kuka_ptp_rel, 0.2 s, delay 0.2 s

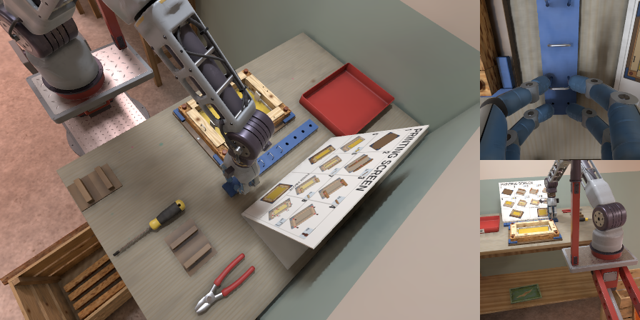R joints -17 44 89 0 47 17, 889 188 861, 0 0 -100, 100 0 0, 20, tips 18 -18 146, 18 18 146, -18 15 145, -18 -16 145. Torso joints 380. Base. Camera 1036 -15 1505, -27 35 -90, 65 75 10

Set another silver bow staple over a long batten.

PTP_REL {A1 -0.20, A2 -1.57, A3 -0.52, A4 -0.01, A5 2.07, A6 -1.29}
GRIP(5.4)
